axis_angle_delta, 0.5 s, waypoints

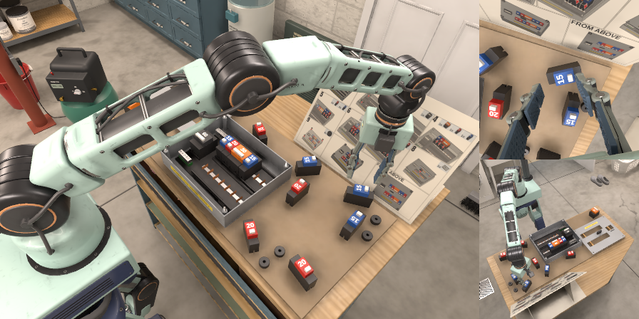R 653 -246 130, -1 0 -100, 53 -84 -1, 54. Base. Camera 80 -432 774, 43 50 -75, 75 -66 -1

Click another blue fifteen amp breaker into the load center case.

position: 0.5 -0.7 -1.5; rotation: 0.01 -0.49 -0.87 1.1
